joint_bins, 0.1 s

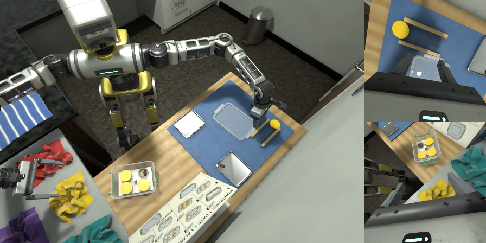R joints 102 55 -102 75 -39 76 -76, 510 -226 199, -1 71 -71, 100 1 0, 110. L joints 90 97 -91 80 -96 73 23, 345 666 101, 22 19 -96, 64 -77 0, 66. Torso joints 395. Base. Camera 725 230 960, -45 6 -89, 15 99 -1

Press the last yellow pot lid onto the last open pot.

128 128 128 128 128 128 128 255 126 122 128 106 133 126 116 152 128 128 128 128
